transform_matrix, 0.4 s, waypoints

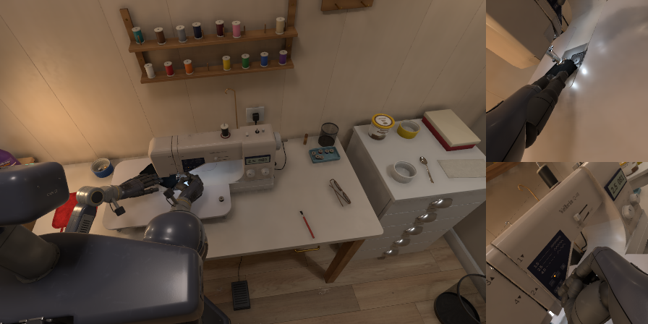R 488 -168 916, 90 35 -24, 36 -93 0, 0, tips 21 44 80, 18 48 125, 6 43 74, -10 40 66, -22 38 60. L 476 28 806, 14 -8 -99, -67 73 -15, 28, tips 56 -104 74, 27 -143 97, 4 -150 105, -18 -145 98, -40 -123 85. Base. Camera -173 -343 1749, 64 -5 -77, -12 -99 -4
right matrix: 0.227 0.361 0.905 0.488 0.088 -0.933 0.350 -0.168 0.970 0.001 -0.243 0.916; gripper: 0.000; thumb: 0.021 0.044 0.080; index: 0.018 0.048 0.125; middle: 0.006 0.043 0.074; ring: -0.010 0.040 0.066; little: -0.022 0.038 0.060
left matrix: -0.733 -0.667 0.136 0.476 -0.679 0.729 -0.082 0.028 -0.044 -0.152 -0.987 0.806; gripper: 0.028; thumb: 0.056 -0.104 0.074; index: 0.027 -0.143 0.097; middle: 0.004 -0.150 0.105; ring: -0.018 -0.145 0.098; little: -0.040 -0.123 0.085
base: 0.000 0.000 0.000

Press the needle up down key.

right matrix: 0.227 0.370 0.901 0.490 0.090 -0.929 0.359 -0.169 0.970 0.000 -0.244 0.927; thumb: 0.022 0.044 0.080; index: 0.017 0.048 0.124; ring: -0.010 0.040 0.067; little: -0.022 0.039 0.059
left matrix: -0.770 -0.624 0.131 0.479 -0.636 0.768 -0.083 0.032 -0.049 -0.147 -0.988 0.815; gripper: 0.029; index: 0.027 -0.144 0.097; middle: 0.004 -0.153 0.102; little: -0.040 -0.122 0.085
